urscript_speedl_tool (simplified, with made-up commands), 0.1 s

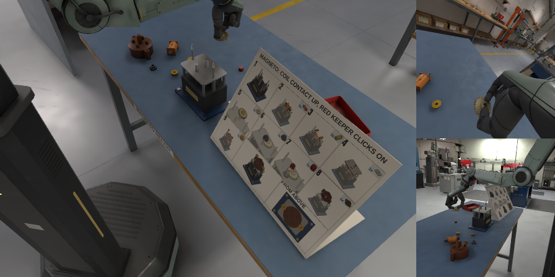R 39 608 959, -6 100 -4, 42 6 91, 7, tips 22 37 129, 24 72 131, 8 54 76, -14 52 67. Base. Camera 738, -1 77 64, 100 2 0

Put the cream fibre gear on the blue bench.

speedl(in_tool([0.009, 0.090, 0.188, 0.06, 0.03, 0.31]), a=5)
rq_move(255)
set_thumb([0.000, 0.000, 0.000])
set_index([0.000, 0.000, 0.000])
set_middle([0.000, 0.000, 0.000])
set_ring([0.000, 0.000, 0.000])
set_base([0.000, 0.000, 0.00])
